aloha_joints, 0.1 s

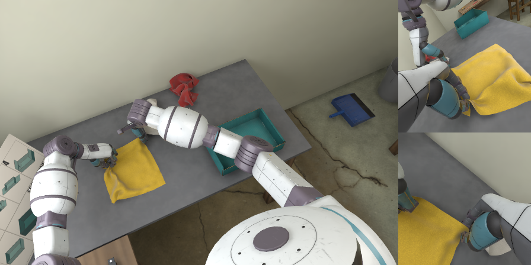R joints 87 10 -53 67 35 -86 41, 876 29 775, -30 0 -95, 95 0 -30, 0, tips 21 56 150, 31 69 155, 6 62 151. L joints 92 35 -62 62 100 -75 -73, 846 209 773, 0 0 -100, 0 100 0, 0, tips 21 -54 151, 29 -71 154, 6 -68 153. Torso joints 402. Base. Camera 112 144 2007, 46 -24 -85, -51 -86 -4
[1.599, 0.614, -1.091, 1.090, 1.753, -1.315, -1.272, 0.00, 0.021, -0.054, 0.151, 0.029, -0.071, 0.154, 0.006, -0.068, 0.153, 1.520, 0.175, -0.931, 1.171, 0.615, -1.505, 0.718, 0.00, 0.021, 0.056, 0.150, 0.031, 0.069, 0.155, 0.006, 0.062, 0.151, 0.402, 0.000, 0.000, 0.000]

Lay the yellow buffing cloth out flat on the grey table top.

[1.598, 0.608, -1.091, 1.076, 1.749, -1.313, -1.281, 0.00, 0.024, -0.071, 0.144, 0.029, -0.057, 0.148, 0.007, -0.064, 0.151, 1.523, 0.167, -0.931, 1.147, 0.616, -1.495, 0.711, 0.00, 0.024, 0.072, 0.143, 0.029, 0.052, 0.147, 0.006, 0.061, 0.150, 0.402, 0.000, 0.000, 0.000]
